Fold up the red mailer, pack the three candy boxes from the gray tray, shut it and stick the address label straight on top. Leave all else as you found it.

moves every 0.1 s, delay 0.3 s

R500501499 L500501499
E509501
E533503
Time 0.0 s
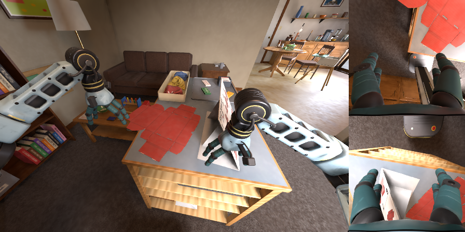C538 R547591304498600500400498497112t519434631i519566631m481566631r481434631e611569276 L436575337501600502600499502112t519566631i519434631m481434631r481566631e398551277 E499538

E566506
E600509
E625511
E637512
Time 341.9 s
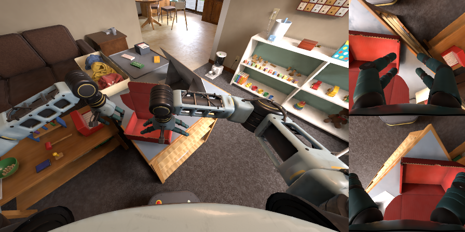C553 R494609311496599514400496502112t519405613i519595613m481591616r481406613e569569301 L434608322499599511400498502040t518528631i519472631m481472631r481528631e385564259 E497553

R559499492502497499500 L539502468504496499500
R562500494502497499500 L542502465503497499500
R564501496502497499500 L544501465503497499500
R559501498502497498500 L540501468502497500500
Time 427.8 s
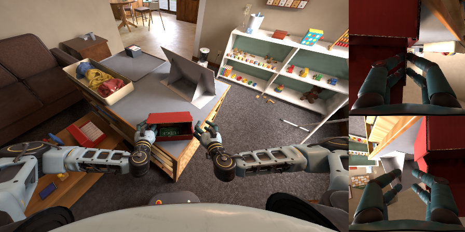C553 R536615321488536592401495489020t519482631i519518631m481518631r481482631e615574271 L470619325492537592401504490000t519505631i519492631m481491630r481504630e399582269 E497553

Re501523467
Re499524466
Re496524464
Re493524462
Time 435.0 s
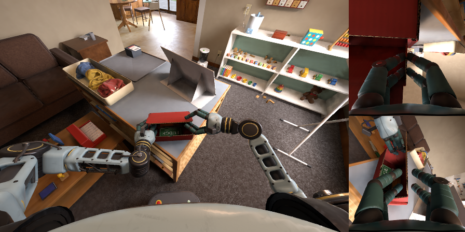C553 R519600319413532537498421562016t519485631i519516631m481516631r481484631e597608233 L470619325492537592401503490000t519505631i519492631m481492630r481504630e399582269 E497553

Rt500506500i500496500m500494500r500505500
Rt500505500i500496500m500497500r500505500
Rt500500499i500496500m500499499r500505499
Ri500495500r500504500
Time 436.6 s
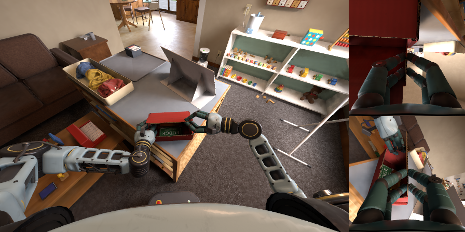C553 R519600319413532537498421561000t519495630i519508631m481507631r481495630e597608233 L470619325492537592401503490000t519505631i519492631m481492630r481504630e399582269 E497553

Lt500505500i500495500m500496500r500505500
Lt500512499i500489499m500488500r500513500
Lt500512499i500492500m500490501r500511500
Lt500507500m500496501
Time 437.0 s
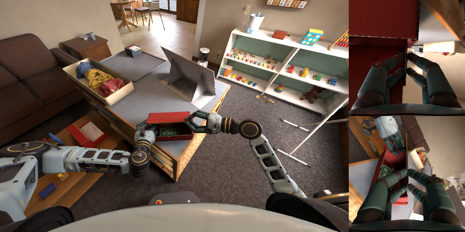C553 R519600319413532537498421561000t519495630i519508631m481507631r481495630e597608233 L470619325492537592401504490001t518508632i519491631m481489630r481506631e399582269 E497553

L500500498t500501500m500501500r500503500
L502498492m500502500
L503495485
L503492478
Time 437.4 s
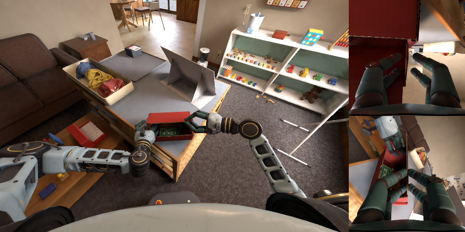C553 R519600319413532537498421562000t519495630i519508631m481507631r481495630e597608233 L470619325492538592401504490021t518520631i519482631m481480631r481517631e399582269 E497553

L500491475
Rt500523486i500467475m500465475r500532476 L494494478501501500500
L487498483501503500500
L477500491500504500500
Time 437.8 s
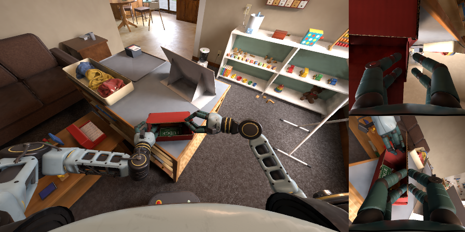C553 R519600319413532537498421562000t519495630i519508631m481507631r481495630e597608233 L470618321492538592401504490020t518519631i519482631m481482631r481518631e400583268 E497553

L469501497500505500500
L467501503500504500500
L470501505500503500500
L481500505
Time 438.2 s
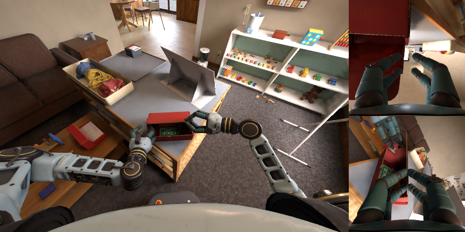C553 R519600319413532537498421562000t519495630i519508630m481507631r481495630e597608233 L467616315495537593400504493020t518519631i519482631m481482631r481518631e395581264 E497553

L490500502
hold
hold
hold
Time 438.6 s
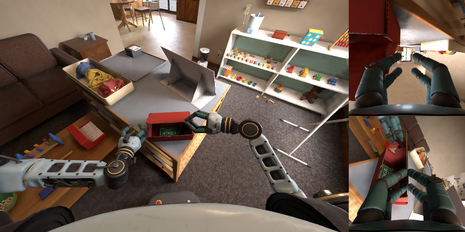C553 R519600319413532537498421562000t519495630i519508630m481507631r481495630e597608233 L457616317498538593400504497020t518519631i519482631m481482631r481518631e386573256 E497553

R501502499501500500500 L498500504499502503500t500506500i500493500m500493500r500507500
R501502498504500500500 L495499509498505506500t500518500i500482500m500482500r500519500
R501503497508500501500 L491496516496509510500t500525500i500474500m500474500r500526500
R501504497511500501500 L489494520494511513500
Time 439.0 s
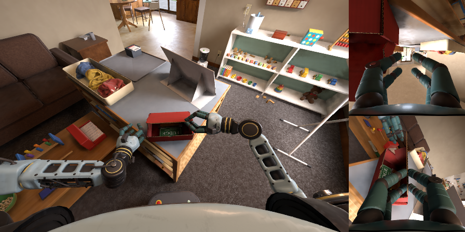C553 R519600319413532537498421562000t519495630i519508630m481507631r481495630e597608233 L457616317499538593400504497021t518519631i519482631m481482631r481518631e385572255 E497553

R501505496513500501500 L489492521493513515500
R501506496515500500500 L490492519493513516500
R501506496516500500500 L493491515493514516500m500498500
R501506497516500501500t500522487i500466474r500533475 L495490512493514516500
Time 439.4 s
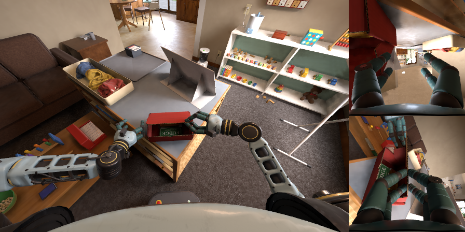C553 R519601319413528540498416554000t519495630i519508630m481507631r481495630e596608230 L454615322503542591401492507069t518543631i519458632m481458631r481542631e383568253 E497553

R501506497516500501500 L498489508493514516500e496481498
R501506497516500501500 L500489506493513516500
R501507497516500500500 L501489504493513516500
R501507498516500500500 L501489503493514516500
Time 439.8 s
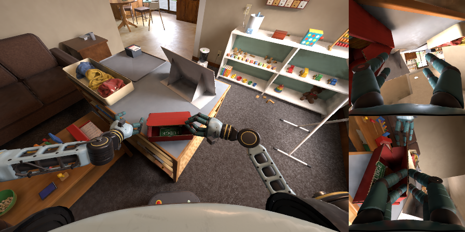C553 R519602318412519544499408539000t519496630i519509631m481507631r481494631e594608225 L451612327508551586406475523073t518545631i519455631m481455631r481545631e380561250 E497553

R501507499516500500500 L501488503493514517500
R501506499516500501500t500520488m500467476 L501488503493514517500
R500507499517500501500 L501488503492513517500
R500507500517500500500 L501488502492513516500
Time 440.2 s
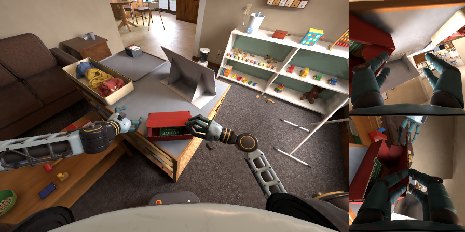C553 R519604317412511547500403522000t519497630i519509631m481506631r481494631e592609220 L451607329511560580417462540073t518545631i519455631m481455631r481545631e379555251 E497553

R500507500517500500500 L501487501492513516500
R500506500516500500500 L501488501493514516500
R500506500516501500500 L502488500493514517500
R500506500517501500500 L502489498493514517500
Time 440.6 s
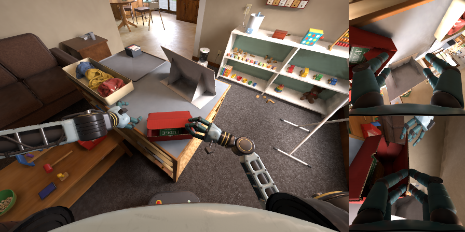C553 R519605318412501548501400505000t519497630i519509631m481506631r481494631e587610217 L451603330510568572433452556073t518545631i519455631m481455631r481545631e380552252 E497553

R500507500517501500500 L504488497493513517500
R500507501517500500500 L504489495493513516500
R500506501517500500500t499519489i500464472m500468477r500535473 L506489494493513516500
R500506502516500500500 L507489493492513516500
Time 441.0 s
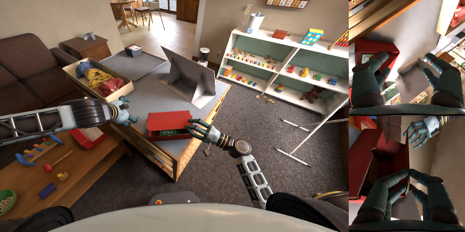C553 R519607318412492547502401487000t519497630i519509631m481506631r481493631e581612216 L451599330508576565453446569073t518545631i519455631m481455631r481545631e381548256 E497553

R500505501513501500500 L507489491492513517500e511482518
R501504501510501500500 L508490490493513516500
L507491490494512514500
L506494492495509511500
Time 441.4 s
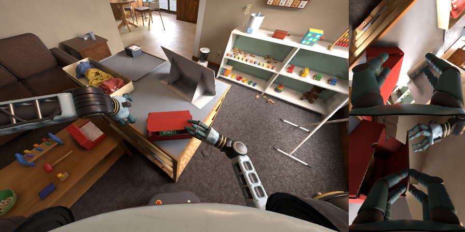C553 R519609318412483545503405469000t519497630i519509631m481506631r481493631e576614217 L452595328502582557474445580073t518545631i519455631m481455631r481545631e384544260 E497553

R500500499 L504496495497506507500
R500500499501500500500
hold
hold
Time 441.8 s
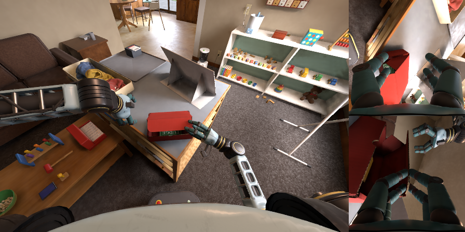C553 R519610319413480544503407464000t519497630i519509631m481506631r481493631e573614218 L454593325496586551493449586073t518545631i519455631m481455631r481545631e387540265 E497553

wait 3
Rt500518490m500468478
R501500499
hold
hold
L507501498
L514501497500499500500
Ri500463471 L525501496
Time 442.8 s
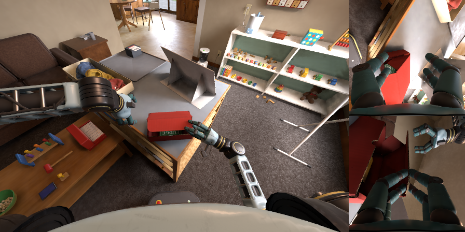C553 R519610318413479544504407464000t519497630i519509631m481506631r481493631e573614218 L455592325495586551495449586073t518545631i519455631m481455631r481545631e388539266 E497553

R501501499 L533501496
L538502496500499500500
L540502496
L540502497
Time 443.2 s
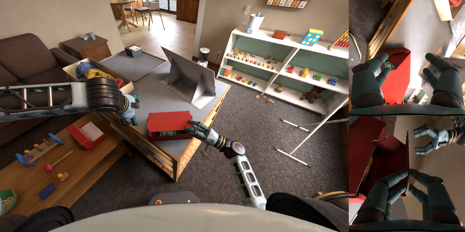C553 R519610318413479544504407464000t519497630i519509631m481506631r481493631e573614218 L459593324495586551495449586073t518545631i519455631m481455631r481545631e390539270 E497553

L540502497e535493526
L539502498500499499500
L539503499
L541504500
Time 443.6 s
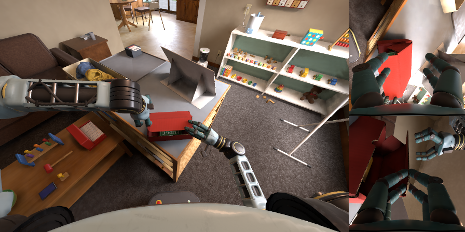C553 R519610318413479544504407464000t519497630i519509631m481506631r481493631e573614218 L472593324494586550494449586073t518545631i519455631m481455631r481545631e400537280 E497553

L542506501
Rt499518491r500536472 L540509501
L535511501
L525515500
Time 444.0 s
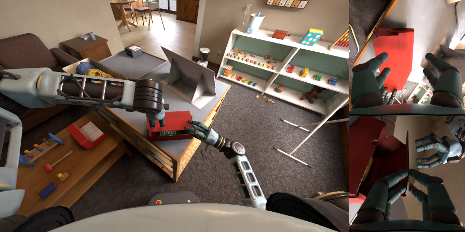C553 R519610318413479544504407464000t519497630i519509631m481506631r481493631e573614218 L485594324494586550493450586073t518545631i519455631m481455631r481545631e412536288 E497553

L515516500
L507513499
L502507499
hold
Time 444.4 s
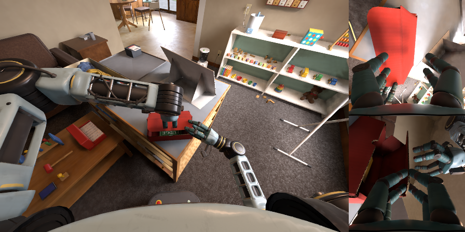C553 R519610318413479544504407464000t518497631i519509631m481506631r481493631e573614217 L496598325494586550493450586073t518545631i519455631m481455631r481545631e424538293 E497553

hold
Ri500463470m500469479
hold
L499502499
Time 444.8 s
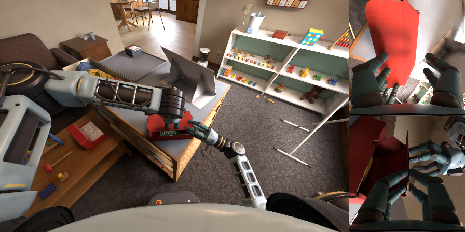C553 R519610318413479544504407464000t518497631i519509631m481506631r481493631e573614217 L497600325494586550493449586073t518545631i519455631m481455631r481545631e426539294 E497553

L499503499
hold
L500502499
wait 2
R499500499496498499500t500509495i500478487m500483491r500520488
